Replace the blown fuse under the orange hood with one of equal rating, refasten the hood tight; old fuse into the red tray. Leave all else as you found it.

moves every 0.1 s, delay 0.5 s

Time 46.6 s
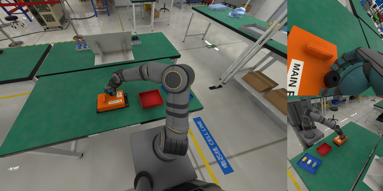C554 R441632351501600499411502546040t513513604i518566605m503565605e523548304 E486554

R500497503502563499500
R500498503502568499500
R501498502501570499500
R501499501501570499500
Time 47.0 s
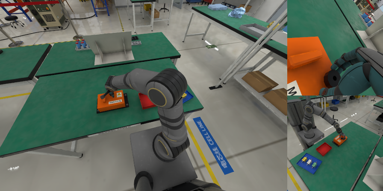C554 R441631351500600498450502587040t513513604i518565605m503565605e511545290 E486554

R501499500501565499500t500503500i500497500m500497500
R501500499501544499500t500509500i500491500m500491500
R501500499500520499500t500511500i500488500m500489500
Rt500511500i500489500m500489500
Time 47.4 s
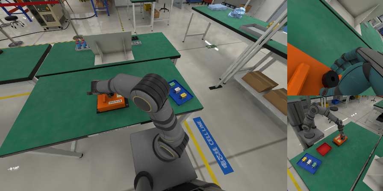C554 R441631352499600499525501597039t513513604i518565605m503565605e499550291 E486554

R501499500500493500500t500499500i500499500m501500500
R500500500500473500500t500510497i500494497m500498498
R500500500500451500500t501521493i499487495m500495497
R500499499500436500500t502526491i499483494m500492497
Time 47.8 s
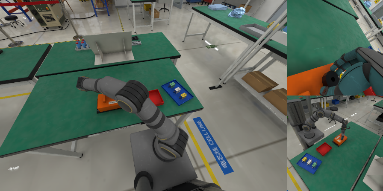C554 R441631352500600500575500567027t513519604i518559606m503559605e489559295 E486554

R501499499500431500500
R501499499500431500500t502525491i499483494m501491497
R501499499500432500500
R501499499500438500500
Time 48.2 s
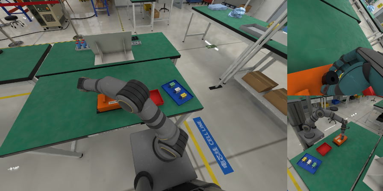C554 R441631352500600500555500584025t513520604i518557605m503558605e493555293 E486554

R501499499500444501500
R502500500500449501500
R502500500500450501500
R501500500500450500500
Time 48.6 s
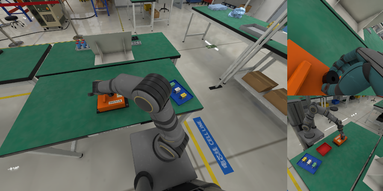C554 R441631352501600499476501597024t514521604i517557605m503558605e507546289 E486554

R501499500499447500500e545532561
R501498500498440501500
R502497501498435502500
R502497501498431502500
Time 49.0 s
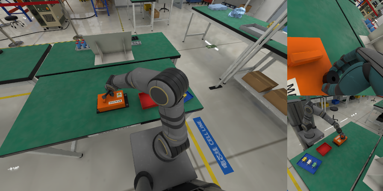C554 R441631351501600500427501568024t513521604i517557605m503558605e514545293 E486554

R502497501499430501500
R501497501499430500500
R502498501499443500500
R502500501498465500500
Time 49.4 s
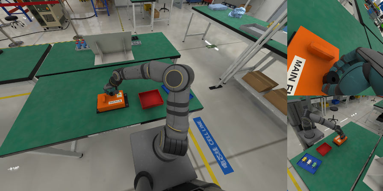C554 R441630351502600501400502499024t513521604i517556605m503558605e531558317 E486554

hold
R501500500
Rt500525491i500483495
hold
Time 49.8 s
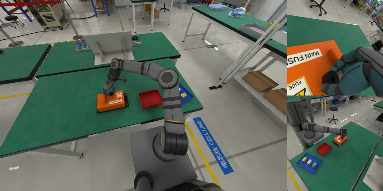C554 R441630351500600501432501427024t514521604i517557605m503557605e523577330 E486554

R501495497500501500500
R502488492500503500500
R503485479500508500500
R506488461500514500500
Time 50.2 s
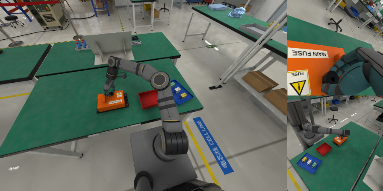C554 R442630351500600500441500419024t514521604i517556605m503558605e519580330 E486554

R509494447500519500500
R510498437499522500500t504525491m501490496
R510505436499523500500
R510516441499522500500
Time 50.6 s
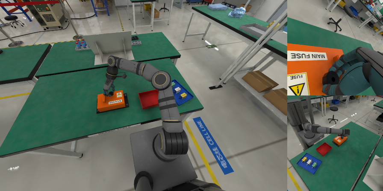C554 R442627349500600500439500421024t511521604i518556605m503558605e522577329 E486554

R508528455499517500500
R505538473499510500500
R503540489
R501535497
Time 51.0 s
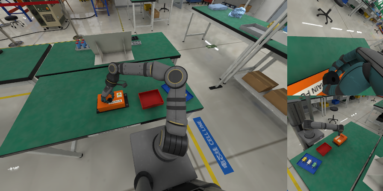C554 R444626329500600501421501438024t512521604i518556605m504558605e535563321 E486554

R501527500
R501521500t504526491
R501514500
hold
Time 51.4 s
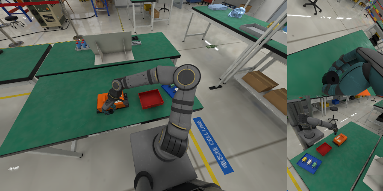C554 R446637317500600500413500451024t512521604i519556605m504558605e537559317 E486554

hold
hold
Rt502514497i499492498m500495499
Rt500499500i500499500m500499500
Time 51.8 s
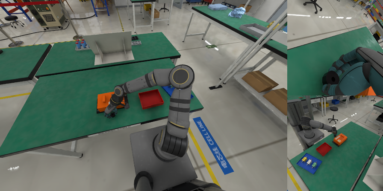C554 R447646317500600500413500451024t512520604i519556605m504558605e536562320 E486554

Ri500501500m500501500
Rt500499500i500502500m500502500
Rt500499500i500502500m500503500
Rt500498500i500503500m500503500
Rt500492500i500509500m500508500
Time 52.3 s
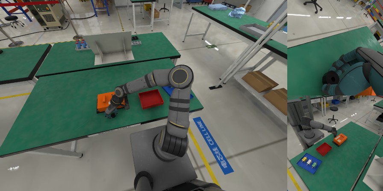C554 R446646317500600500413500451024t513520604i518556605m503558605e536562320 E486554

R500500500t500492500i499510500m500508500
hold
hold
Rt500499500
hold
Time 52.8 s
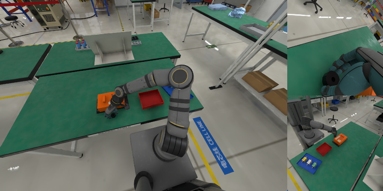C554 R447646317500600500413500451030t512517604i519559605m503561605e536562320 E486554

R501493501
R500481501
R500465501
R500451500
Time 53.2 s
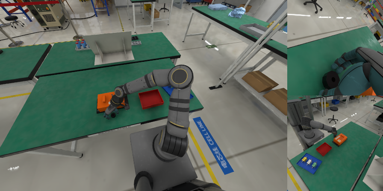C554 R446646317500600500413500451046t512509604i518569605m503569605e535562320 E486554

R496445504505501500500t500497500i500504500m500504500
R488448512513503501500
R480461519521505500500t500495500i500505500m500505500
R474477525527506500500t500493500i500506500m500506500
R471489527530506500500t500495500i500504500m500504500
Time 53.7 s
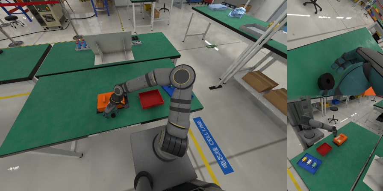C554 R446639317500600500413500451047t512509604i518569605m503569605e538558316 E486554

R471496528531506501500t500492500i500508500m500508500
R471501529532506502500t500496500i500504500m500504500
R472507528531506502500t501492500i500508500m500508500
R475515524527505502500m500506500
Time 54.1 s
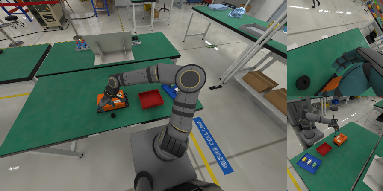C554 R442623322501599516411508455055t512506604i518573606m503573605e534549306 E486554

R481526518520504501500
R488532511513502501500t500499500
R495533506
R499526502t500505500i500497500m500495500
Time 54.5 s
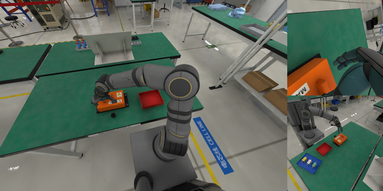C554 R432622333503586551408522468069t512498604i518580606m503580605e520544295 E486554

hold
Ri500497500m500495500
Rt500504500i500497500m500495500
Rt500504500i500496500m500495500
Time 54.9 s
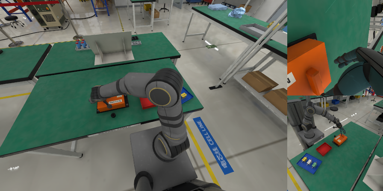C554 R426630339505573569406528478080t513493604i518585605m503586605e509546293 E486554

Rt500505500m500495500
Rt500504500i500497500m500495500
R501500501t500504500i500497500m500495500
Rt500505500i500497500m500495500
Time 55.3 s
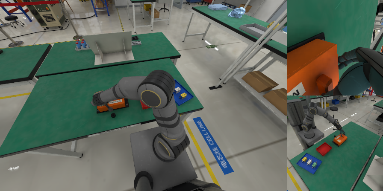C554 R425635340505572569406527478070t513498605i518582606m503581605e507547293 E486554

Rt499500500i500497500m500500499
Rt500505500i500498500m500498500
Rt500516499i500492500m500495499
Rt501527497i500485500m500491499
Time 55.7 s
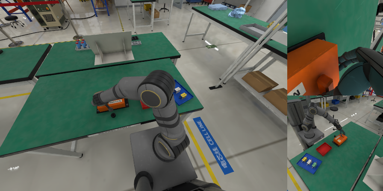C554 R425635340505572569406528478061t513503605i518578606m503575605e507547293 E486554

Rt501528496i500483499m500490498
Rt501528495i500481498m500487498
hold
R500496500
R500488500
R500479500
R501471501501500500500
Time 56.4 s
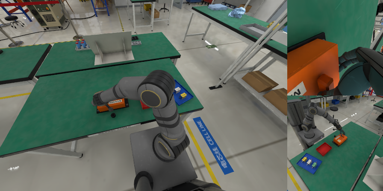C554 R425635340504572569406527478054t513507604i518575605m503573605e507547293 E486554

R501464501
R501455501
R499450508
R496450520
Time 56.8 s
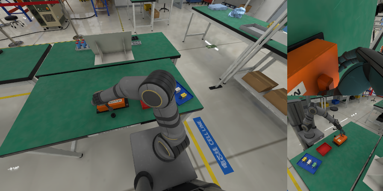C554 R425632340504572569406527478054t514507604i518575605m503573605e509546293 E486554

R492462539
R488480556
R485497568e485529551
R484506573
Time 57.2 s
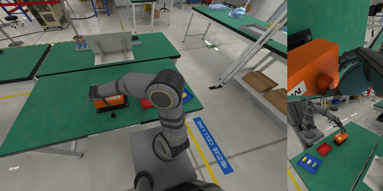C554 R425618340504571570406527478054t514508604i518575605m503573605e514544290 E486554

R486518566t499526495i499481499m501488498
R490532552
R494544533501500501500
R497550517501500502500
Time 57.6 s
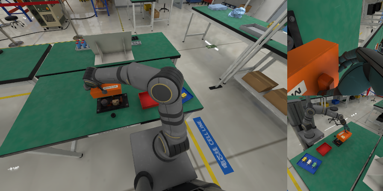C554 R421608357504572570407527477054t514508604i518575605m503573605e513549301 E486554

R499547506500500502500
R500539500
R501530499500500501500
R501523499
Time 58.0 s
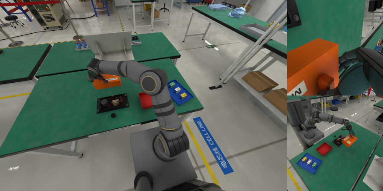C554 R417618376504572569406527478054t514508604i517575605m503573605e506561314 E486554

R501517499
Rt498526496
hold
hold
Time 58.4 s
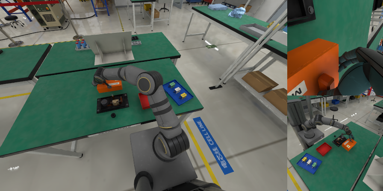C554 R417632378503572569406525478054t514508604i517575605m503573605e504566317 E486554

hold
hold
R501500500t500514499i500491500m501494499
Rt501500500i500501500m500499500
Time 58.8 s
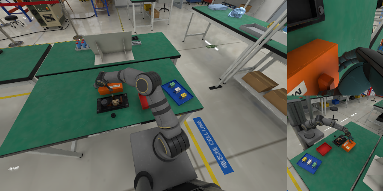C554 R417637377503572569406525478054t513508604i517575605m503573605e503566317 E486554

Rt500499500m500501500
Rt500499500i500502500m500502500
Rt500499500i500502500m500502500
Rt500498500i500503500m500503500
Rt500490500i500507500m500508500
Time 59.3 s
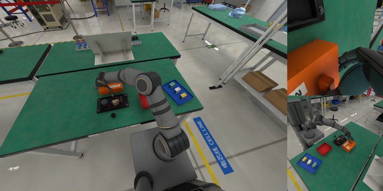C554 R417637377503572569406525478055t513507604i517575605m503573605e503566317 E486554

Rt500487500i500509500m500510500
Rt500491500i500506500m500507500
Rt500497500i500501500
R501492501i500498500
R501479501
R503466499498503502500t500502500i500499500m500499500
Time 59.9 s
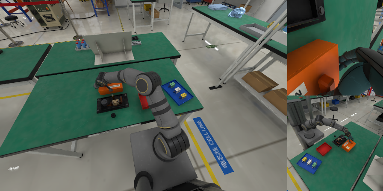C554 R417637377503572569406525478069t513499604i517583605m503580605e503566317 E486554

R507460495493507506500t500508501i500496501m500497500
R511464491488513510500t500502500i500497500
R515476489483517513500t500505501i500495501
R517487487481520515500t500512501i500491501m500495500
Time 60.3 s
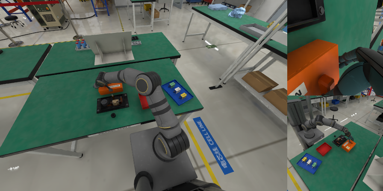C554 R417636377503572569406525478079t513493604i517585605m503585605e503566317 E486554

R518494486480521516500t499500500i501500500m500499500
R518497486480522517500t500505500i500497500m500497500
R519498486479522517500t500494499i500503499
R519498487479521517500t500499499i500498499m500497500
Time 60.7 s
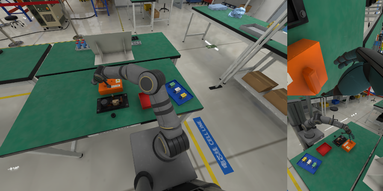C554 R419624375504578562402516485071t513498605i517581606m503582605e509560314 E486554

R519498487479521516500t500497499i500501499m500499500
R519499486480521516500t500507500i500496500m500497500
R519499486480521516500t500502499i500498500m500497500
R520499486480521516500t500503500i500496500m500496500
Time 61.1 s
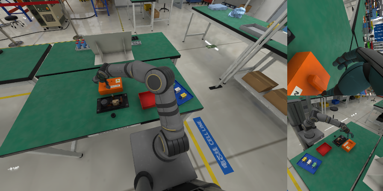C554 R425622370500591542401496509063t513503606i518578606m503579605e515554310 E486554

R520499486480521516500t500502500i500497500m500498500
R520500486480521516500t500511500i500492500m500495500
R520500485479521516500t500501500i500499500m500499500
R520501485479521516500t500508500i500494500m500496500
